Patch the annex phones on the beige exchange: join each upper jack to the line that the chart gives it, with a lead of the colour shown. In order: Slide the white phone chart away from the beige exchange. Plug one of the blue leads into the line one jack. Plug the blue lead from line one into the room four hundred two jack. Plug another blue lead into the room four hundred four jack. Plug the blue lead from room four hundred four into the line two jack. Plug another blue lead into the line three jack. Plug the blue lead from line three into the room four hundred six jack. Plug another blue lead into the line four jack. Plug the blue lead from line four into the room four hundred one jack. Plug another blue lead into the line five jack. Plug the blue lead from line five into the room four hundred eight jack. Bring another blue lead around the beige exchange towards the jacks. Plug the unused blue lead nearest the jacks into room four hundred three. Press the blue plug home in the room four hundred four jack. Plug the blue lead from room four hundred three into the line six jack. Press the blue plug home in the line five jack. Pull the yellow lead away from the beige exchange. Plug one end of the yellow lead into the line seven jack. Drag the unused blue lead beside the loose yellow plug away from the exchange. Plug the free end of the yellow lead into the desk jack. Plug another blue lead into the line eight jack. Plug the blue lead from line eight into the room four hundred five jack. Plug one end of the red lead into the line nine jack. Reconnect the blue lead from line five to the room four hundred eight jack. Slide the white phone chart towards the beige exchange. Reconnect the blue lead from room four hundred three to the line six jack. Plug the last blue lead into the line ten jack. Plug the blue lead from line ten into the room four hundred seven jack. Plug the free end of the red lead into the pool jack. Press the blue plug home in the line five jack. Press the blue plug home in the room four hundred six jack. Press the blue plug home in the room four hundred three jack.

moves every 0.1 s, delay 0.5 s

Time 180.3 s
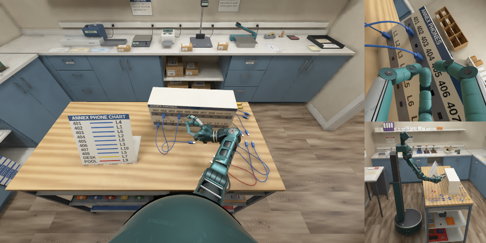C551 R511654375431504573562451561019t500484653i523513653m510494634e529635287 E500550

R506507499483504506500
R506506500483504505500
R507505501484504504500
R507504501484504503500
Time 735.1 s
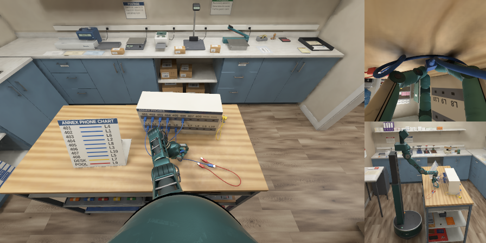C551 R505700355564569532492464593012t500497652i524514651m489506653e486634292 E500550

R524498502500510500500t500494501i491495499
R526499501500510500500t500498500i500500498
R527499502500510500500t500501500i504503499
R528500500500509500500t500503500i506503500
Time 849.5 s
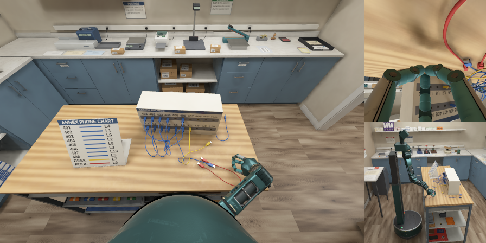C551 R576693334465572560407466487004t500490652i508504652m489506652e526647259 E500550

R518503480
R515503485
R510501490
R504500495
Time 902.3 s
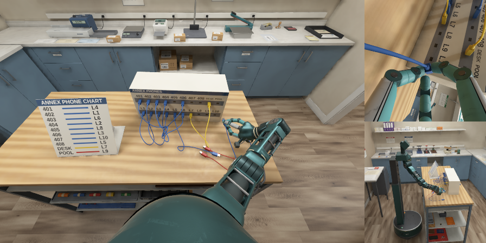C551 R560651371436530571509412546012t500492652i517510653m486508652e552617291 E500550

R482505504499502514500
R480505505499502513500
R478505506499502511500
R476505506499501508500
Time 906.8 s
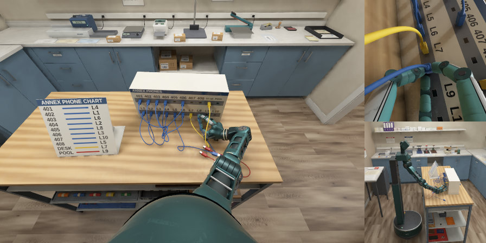C551 R527656382434501575553430548012t500492652i517510653m486508652e538624295 E500550

hold
R500500501
hold
R499500501
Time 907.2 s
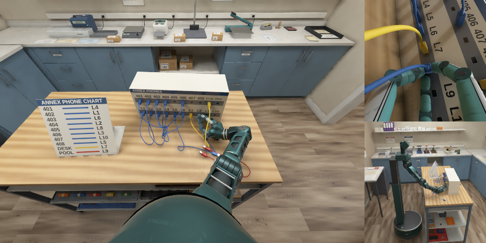C551 R527656383434502575553430548012t500492652i517510653m486508652e538624295 E500550

hold
hold
hold
Rt500493500i508505500
Rt500490499i510506499
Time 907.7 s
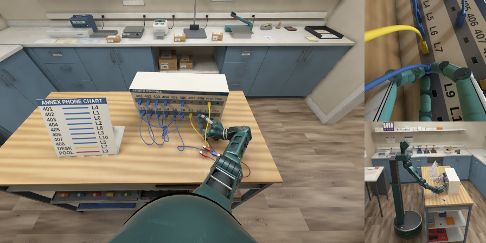C551 R527656382434502575553430548012t500492652i517510653m486508652e538624295 E500550

Rt500488500
Rt500496501i505503500
Rt500502501i499499500
Rt500505501i497498500
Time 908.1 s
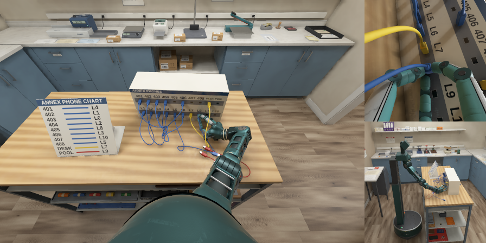C551 R527656382434502576553430548012t500492652i517510653m486508652e538624295 E500550

R500500499i496498500
hold
hold
hold
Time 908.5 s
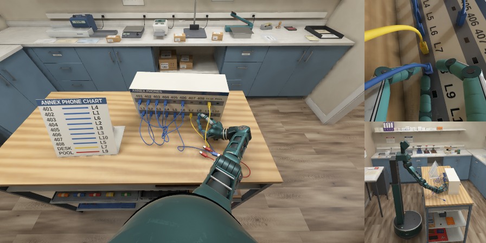C551 R527656383435502576553430548026t500482652i526515652m486508652e538624295 E500550

R500499497
R499498493
R498498491
R498498492
hold
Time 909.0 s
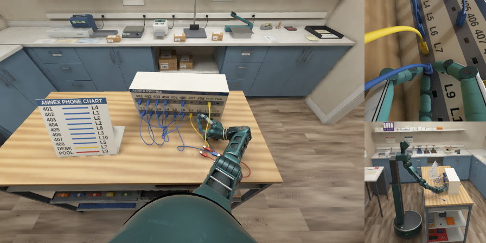C551 R527656382435502576553430548020t500486652i522513652m486508652e538624294 E500550

hold
hold
hold
Rt500506500i491495500
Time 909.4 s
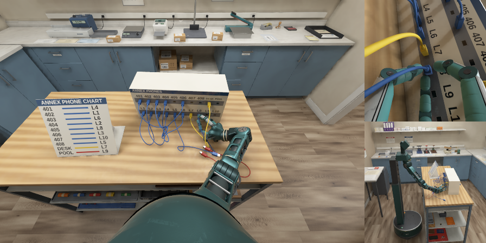C551 R526655380435502576553430548020t500486652i522513652m486508652e537627292 E500550

Ri488493498
Ri488493498
Rt500503499i487492495
Rt500504499i486492494
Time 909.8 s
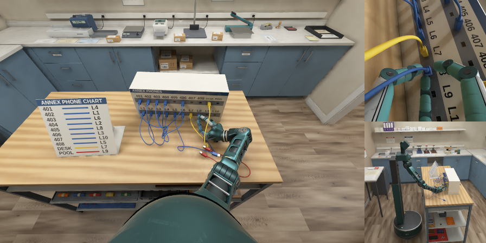C551 R526655379435502576553430548020t500486652i522513652m486508652e536629290 E500550

Rt500505498
Rt500506498i487493494
Rt500508496
Rt500509495
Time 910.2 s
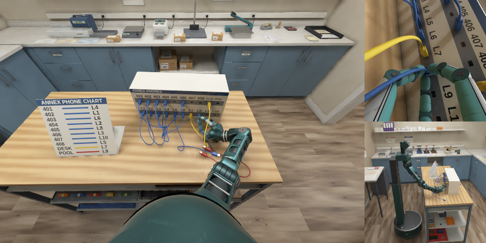C551 R526655379434502576553430548010t500490653i512507652m486508652e536629291 E500550

Rt500510494
hold
hold
R500500503
R500500505
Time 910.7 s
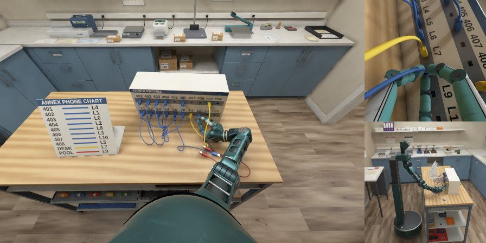C551 R526655379434502576553430548009t500490654i510506652m486508652e536629291 E500550

R500500507
R500500509
R501501510
R501501510t500501500
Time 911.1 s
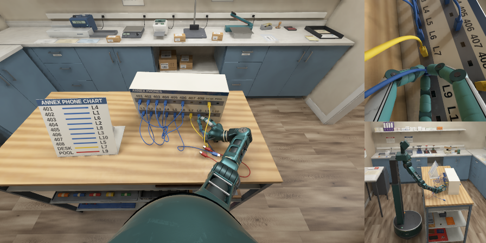C551 R526655379435501576553430547008t500491653i510506652m486508652e536629291 E500550

R501501508t500502500
R501501508t500504499
R501501508499501500500t500507498
R500501508t500509496
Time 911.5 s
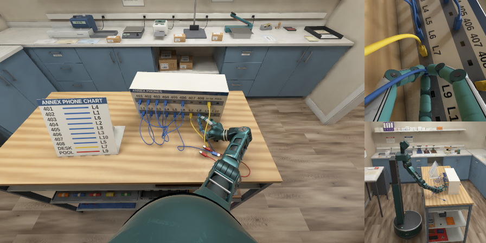C551 R526654381434501575553430547008t500491653i510506652m486508652e537627293 E500550

Rt500511495
hold
hold
R500501508
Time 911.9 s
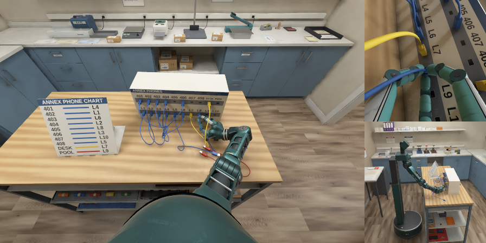C551 R527654382434501575553430548009t500489654i510506652m486508652e538625295 E500550

R499501508
hold
R499501508
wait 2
R499501506
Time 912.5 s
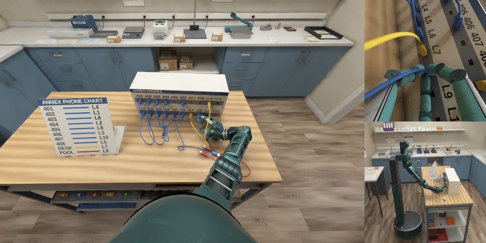C551 R526654382434501575553430548009t500490654i510506652m486508652e538625295 E500550

R499501504
R499501502
R500501500
hold
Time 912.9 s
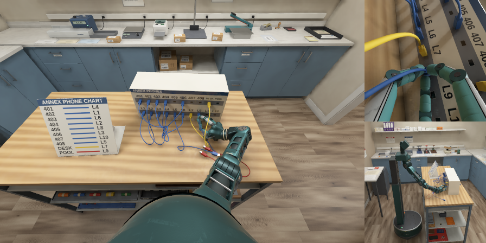C551 R526654382434501575553430548009t500490654i510506652m486508652e538625295 E500550

hold
Rt500491500i504502499
Rt500488498i509505499
Rt500489497
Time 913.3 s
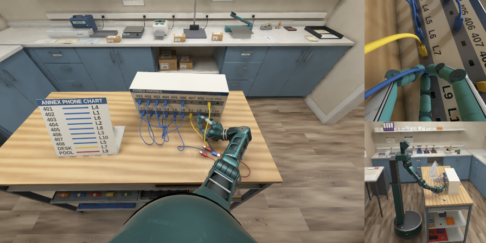C551 R526655381434501575553430548008t500490654i510506652m486508652e537627293 E500550

Rt500494500i509505499
Rt500501502i509505501
Rt500504502i505503501
hold
Ri500500501
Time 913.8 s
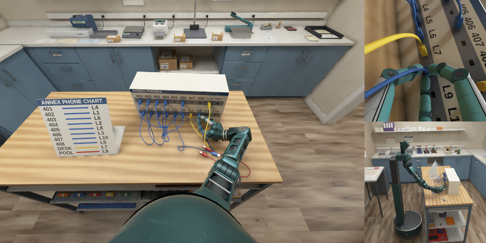C551 R526655381435502576553430548015t500484653i513508651m486508652e537627292 E500550

hold
hold
R506499497
R514498494
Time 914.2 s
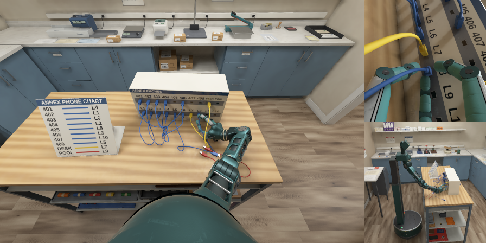C551 R526655381435502576553430548025t500481653i523514652m486508652e537627292 E500550

R524497493t500501500
R530497493
R533495492500499498500
R532493491498498496500t500501499
R531490490496497491500
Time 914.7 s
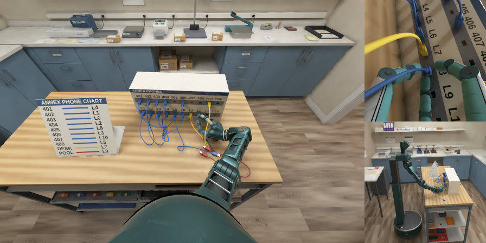C551 R527655380434502576553430548024t500483653i524514653m486508652e537627292 E500550

R530489488494497487500
R529491488493498485500
R528495489493499485500
R526498492493500484500
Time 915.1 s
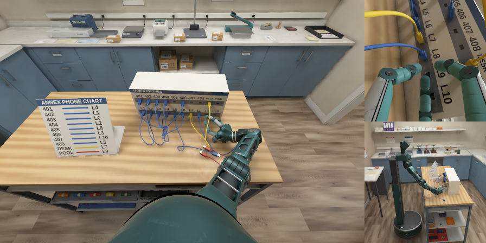C551 R538653377434502575553430548023t500484653i524514653m486508652e545620293 E500550

R523499495493501484500
R520502498494503484500
R519504500495504484500
R517506502495505484500
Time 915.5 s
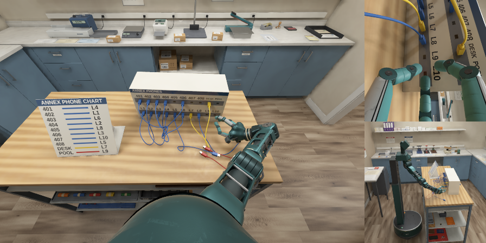C551 R551650373433518572539426555023t500484652i524514653m486508652e552614294 E500550

R516506504496505483500
R515506504497505483500
R514505504497505484500
R513504505498506484500
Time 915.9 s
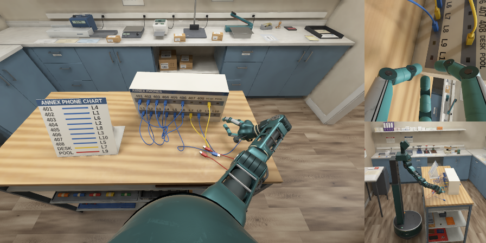C551 R561650370441539571523424561023t500484652i524514653m486508652e553613293 E500550

R513504505498506483500
R513504505499506483500
R512502506499506484500
R511502504499507484500
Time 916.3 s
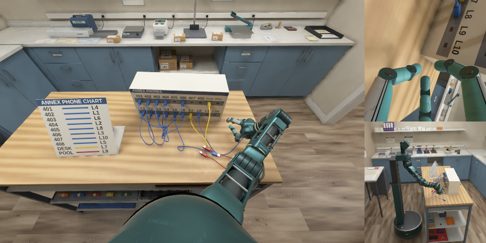C551 R569653371457555571509424564023t500484652i524514653m486508652e550616293 E500550

R512501503499507483500
R511501501499507484500
R511500500498507484500
R511500496498507484500
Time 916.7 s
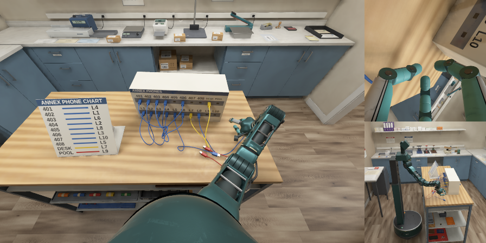C551 R575655373477565573496425566023t500484652i524514653m486508652e546619294 E500550

R511500493497508484500
R511501489496509485500
R511502487495509486500
R511503483494510487500
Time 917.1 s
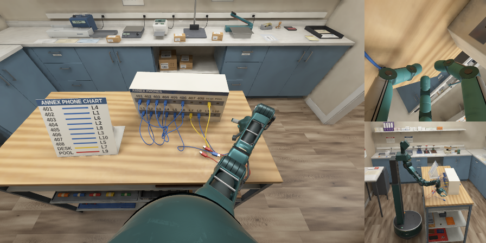C551 R580656375500568573486428568023t500484652i524514653m486508652e541623294 E500550

R511502482493510488500
R508502485494508491500
R505501491497505494500
R502501496
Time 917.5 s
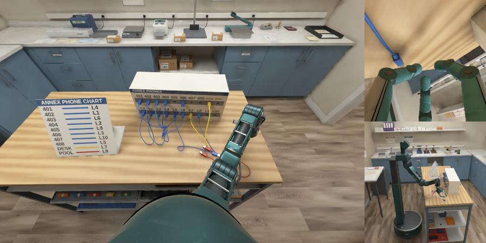C551 R586656372523569569478435572023t500484652i523514653m486508652e535627293 E500550

R501501499499501499500
hold
hold
hold
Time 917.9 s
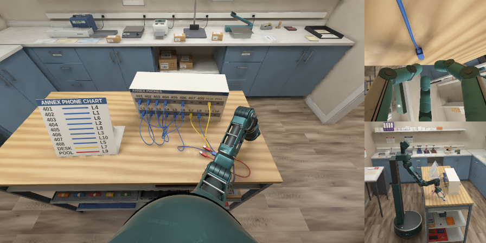C551 R591657365543569559477445580023t500484652i524514653m486508652e531630292 E500550

hold
Re500497499
Re499494498
R500501500e499492497
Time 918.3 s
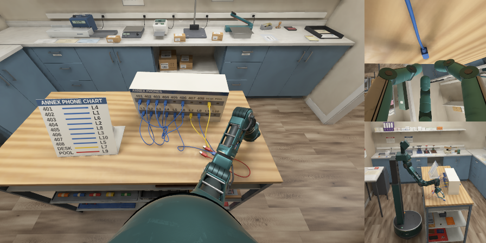C551 R592657364546568557478447582023t500484652i523514653m486508652e531631292 E500550

Re498491497
Re498488497
Re498486496
Re498484496
Re498483496
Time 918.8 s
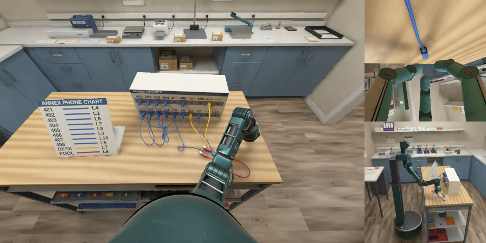C551 R592658364546568557478447582023t500484652i524514653m486508652e530631291 E500550

Re498482497
Re499482497
Re499481497
Re499480498
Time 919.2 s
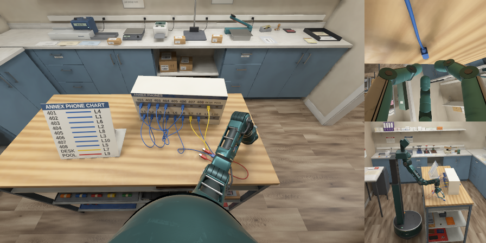C551 R592665364546568557478447582023t500484652i524514653m486508652e530632290 E500550

Re499479498
Re500479499
Re500479500
Re500480500
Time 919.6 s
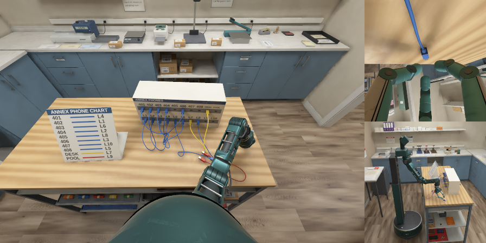C551 R592673364546568557478447582023t500484652i524514653m486508652e529633289 E500550

Re501482501
R500499500e501486501
Re501489501
hold
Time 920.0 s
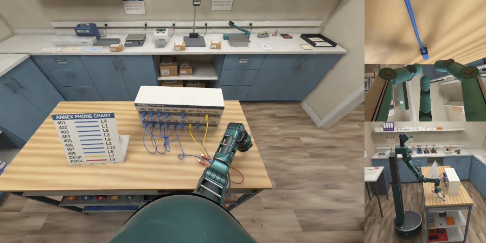C551 R592682364546568557478447582023t500484652i523514653m486508652e529634288 E500550

Re501494500
hold
hold
hold
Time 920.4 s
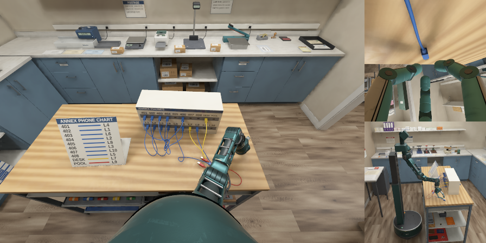C551 R592690364546568557478447582023t500484652i523514653m486508652e529634289 E500550

hold
Rt500507500i507504500
hold
hold
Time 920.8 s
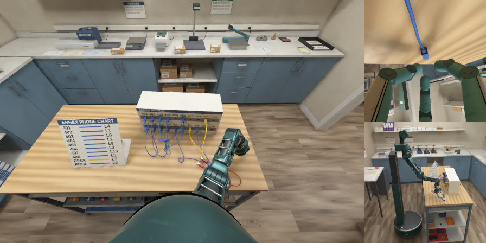C551 R592692364546568557478447582023t500484652i523514653m486508652e529633289 E500550

hold
hold
hold
hold
hold
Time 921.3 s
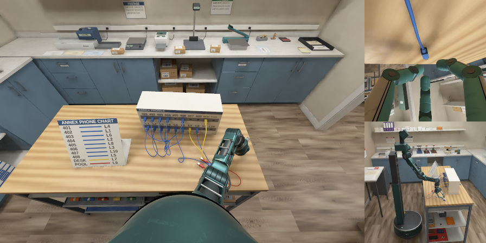C551 R592692364546568557478447582023t500490652i528516653m486508652e529633289 E500550

hold
R503504500500503500500
R505509501500506500500
R505512502500505500500
R503513501
R502512500
R501510500
